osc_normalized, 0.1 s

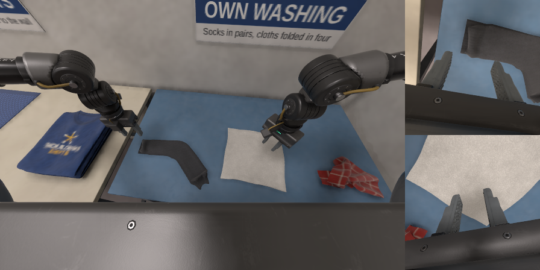R 380 -266 947, 0 0 -100, 79 61 0, 33. L 446 304 926, 0 -7 -100, -4 -100 7, 60. Base. Head 0 57. Camera 122 0 1415, 54 0 -84, 0 -100 0

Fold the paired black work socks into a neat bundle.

[0.000, 0.000, 0.000, 0.000, 0.000, 0.000, 0.39, 0.000, 0.000, 0.000, 0.000, 0.000, 0.000, -0.09, 0.000, 0.000, 0.000, 0.000, 0.000]
